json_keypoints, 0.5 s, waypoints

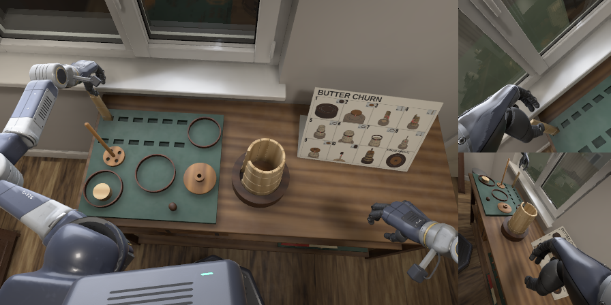R 404 -339 353, 0 0 -100, 57 82 0, 32, tips 15 23 124, 24 70 126, 6 70 125, -10 40 66, -22 38 59. L 535 598 279, 0 -1 -100, -97 -23 0, 31, tips 15 -24 125, 23 -70 126, 7 -70 125, -10 -41 66, -21 -39 60. Base. Camera 123 -34 1195, 36 14 -92, 38 -93 0
{"right": {"points": [404.5, -339.2, 473.4, 389.2, -360.5, 353.5, 418.9, -318.1, 353.3], "thumb": [14.8, 23.3, 124.5], "index": [24.1, 70.4, 125.9], "middle": [6.2, 69.9, 125.0], "ring": [-10.0, 39.9, 65.9], "little": [-21.7, 38.5, 59.5]}, "left": {"points": [534.5, 599.2, 398.6, 509.6, 592.5, 278.6, 559.7, 604.3, 278.6], "thumb": [14.7, -23.5, 124.8], "index": [23.3, -69.9, 125.6], "middle": [6.7, -70.0, 125.3], "ring": [-9.6, -40.6, 66.2], "little": [-21.0, -38.9, 59.8]}, "base": [0.0, 0.0, 0.000]}

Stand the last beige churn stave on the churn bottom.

{"right": {"points": [404.4, -339.8, 472.5, 389.0, -361.1, 352.6, 418.7, -318.7, 352.4], "thumb": [14.9, 22.9, 124.4], "index": [23.3, 71.3, 125.9], "middle": [6.2, 69.4, 124.9], "ring": [-10.0, 39.8, 65.9], "little": [-21.5, 38.5, 59.5]}, "left": {"points": [541.9, 660.1, 380.1, 517.5, 652.0, 260.0, 566.6, 668.4, 260.1], "thumb": [14.6, -23.6, 124.8], "index": [24.3, -70.0, 125.6], "ring": [-9.7, -40.7, 65.9], "little": [-21.3, -39.4, 59.6]}, "base": [0.0, 0.2, -0.001]}
